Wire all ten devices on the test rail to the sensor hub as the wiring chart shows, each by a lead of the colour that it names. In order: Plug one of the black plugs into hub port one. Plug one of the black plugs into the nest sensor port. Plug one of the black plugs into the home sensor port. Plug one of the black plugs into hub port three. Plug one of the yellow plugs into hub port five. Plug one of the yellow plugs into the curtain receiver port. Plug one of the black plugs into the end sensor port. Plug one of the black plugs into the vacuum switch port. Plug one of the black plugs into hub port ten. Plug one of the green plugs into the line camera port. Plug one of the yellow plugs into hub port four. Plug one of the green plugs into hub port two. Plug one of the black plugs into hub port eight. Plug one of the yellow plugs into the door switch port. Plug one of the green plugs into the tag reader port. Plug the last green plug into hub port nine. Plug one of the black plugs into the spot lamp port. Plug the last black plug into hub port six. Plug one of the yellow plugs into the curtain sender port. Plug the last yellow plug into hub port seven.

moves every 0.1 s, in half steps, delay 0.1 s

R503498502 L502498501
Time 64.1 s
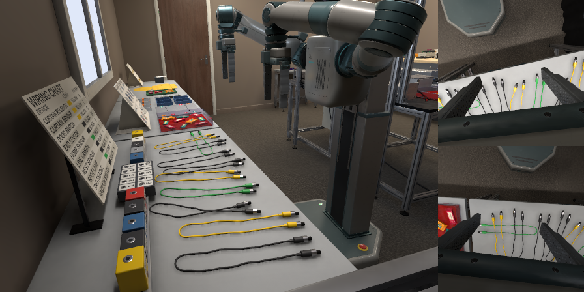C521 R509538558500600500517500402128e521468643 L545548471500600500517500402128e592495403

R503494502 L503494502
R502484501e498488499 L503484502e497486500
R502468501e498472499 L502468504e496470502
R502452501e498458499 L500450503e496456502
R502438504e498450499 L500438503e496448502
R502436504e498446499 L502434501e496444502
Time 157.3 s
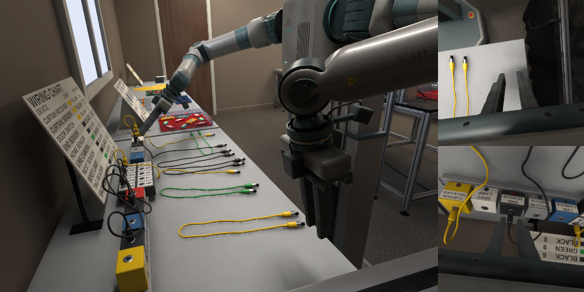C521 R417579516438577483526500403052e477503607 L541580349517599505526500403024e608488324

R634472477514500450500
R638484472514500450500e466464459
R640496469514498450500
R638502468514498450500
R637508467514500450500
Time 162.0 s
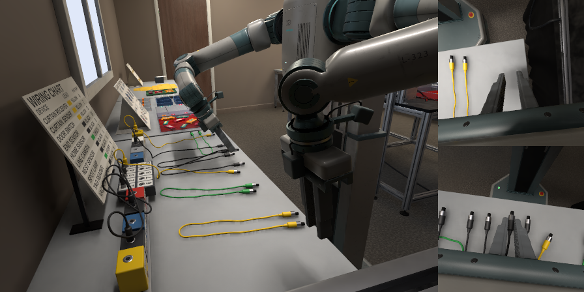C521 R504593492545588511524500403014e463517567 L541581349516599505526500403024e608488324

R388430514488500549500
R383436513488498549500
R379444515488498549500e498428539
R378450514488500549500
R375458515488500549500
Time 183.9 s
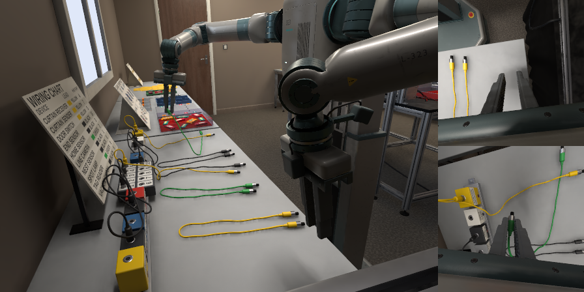C521 R438565534484599498598516489013e480484613 L541580349516599505526500403024e608488324

R445472374453518509500
R444484373453518509500
R444496373453518509500
R444512373452518506500
R446528377452518506500e475554458
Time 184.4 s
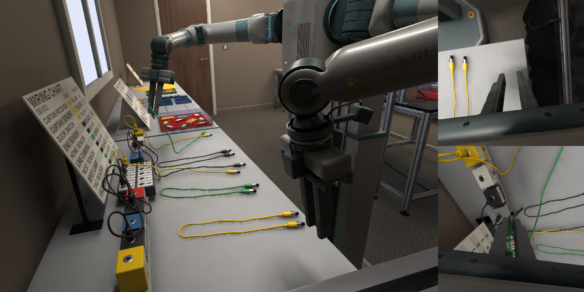C521 R427561508477592469595514472013e474490606 L541580349516599505526500403024e608488324

R450550385453518509500
R454570396453518509500
R462588418453518509500
R472594438454518507500
R483584464461516508500
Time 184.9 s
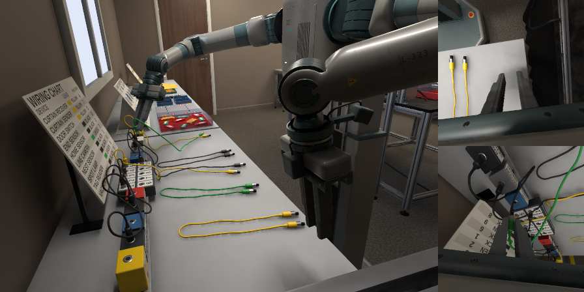C521 R417574485469577445590506457013e472507599 L541581349516599505526500403024e608488324

R493566479471512505500
R501542493482508504500
hold
hold
hold
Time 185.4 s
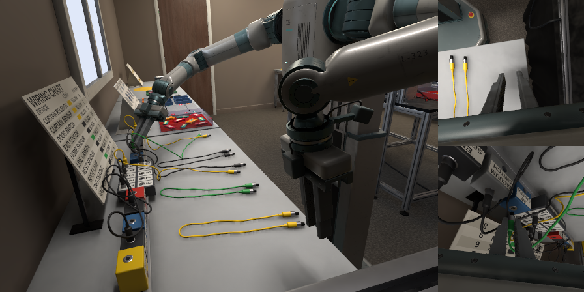C521 R415584481463566435587500450013e476517600 L541580349516599505526500403024e608488324

hold
hold
hold
hold
R502502501
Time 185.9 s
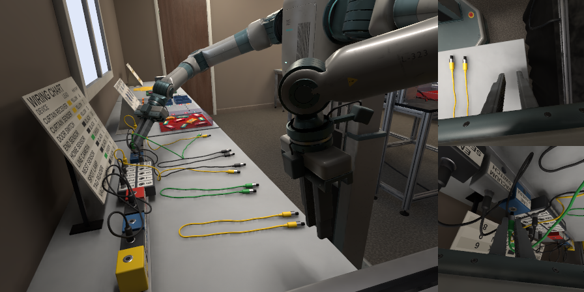C521 R415584481462566435586500450013e476518600 L541581349516599505526500403024e608488324

R502506501
R502512501
R503514502
R503518502
R503522502
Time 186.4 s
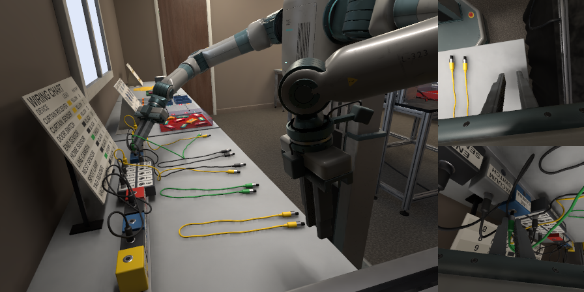C521 R415586481463566435587500450013e476519599 L541581349516599505526500403024e608488324

R502528501
R500532503
hold
hold
R500508500
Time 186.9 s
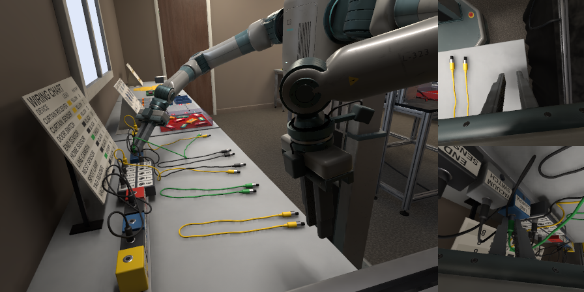C521 R415589482462565434587500450013e477521599 L541580349516599505526500403024e608488324

R502498501
R502496501
hold
hold
hold
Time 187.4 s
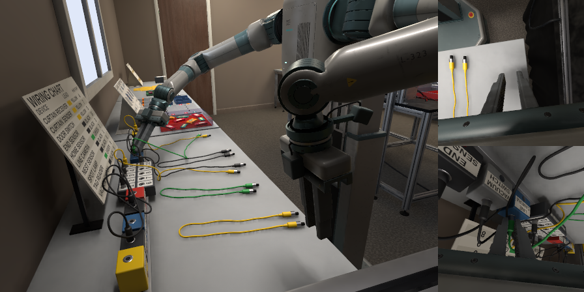C521 R415589481463566435587500450013e476520599 L541581349517599505526500403024e608488324

hold
R502496501500500500510
R502496501500500500508
hold
R500498503
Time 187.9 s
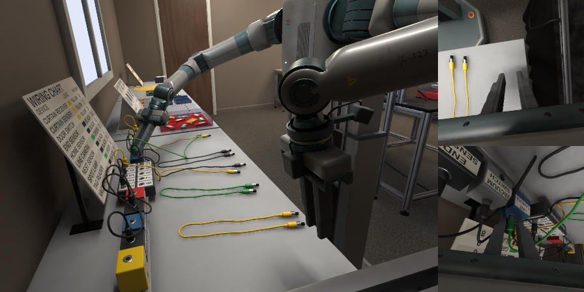C521 R415589481463566435587500450021e476520599 L541580349516599505526500403024e608488324

R502496504e494488498
R509478517508500496500e491466505
R520456533516500489500
R532438553523504480500
R547430567526510472540
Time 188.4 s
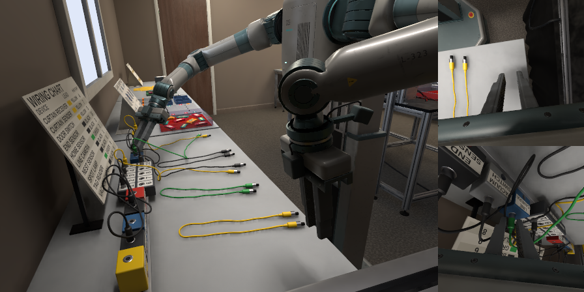C521 R417585484464571439586500450021e475512601 L541581349517599505526500403024e608488324

R559438581530514468540
R567452593530516465525
R573470599531514463500
R574482600531516463500
R576490602531516463500
